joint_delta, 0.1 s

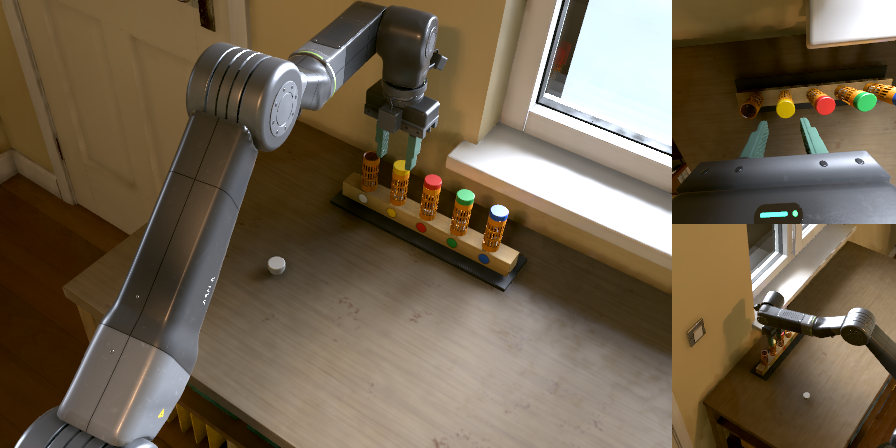R joints -11 61 35 0 84 10, 765 69 153, -1 0 -100, 1 -100 0, 46. Torso joints 455. Base. Camera -86 -402 940, 59 40 -70, 59 -81 3

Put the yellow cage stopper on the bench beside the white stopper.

R504523464499511496500
